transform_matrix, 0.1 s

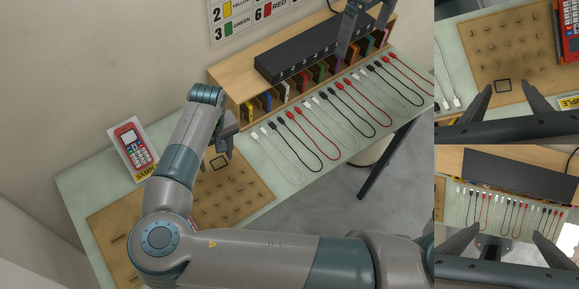R 514 -94 276, 0 0 -100, 0 -100 0, 128. L 584 316 37, 0 0 -100, 17 98 0, 71. Base. Camera 155 559 904, 46 -27 -85, -60 -80 -7
right matrix: 1.000 -0.001 -0.002 0.514 -0.001 -1.000 -0.002 -0.094 -0.002 0.002 -1.000 0.276; gripper: 0.128
left matrix: -0.985 0.174 -0.005 0.584 0.174 0.985 0.003 0.316 0.005 0.002 -1.000 0.037; gripper: 0.071
base: 0.000 0.000 0.000

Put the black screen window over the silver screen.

right matrix: 1.000 -0.001 -0.001 0.514 -0.001 -1.000 -0.001 -0.094 -0.001 0.001 -1.000 0.275
left matrix: -0.984 0.177 -0.001 0.588 0.177 0.984 0.000 0.303 0.001 0.000 -1.000 0.024
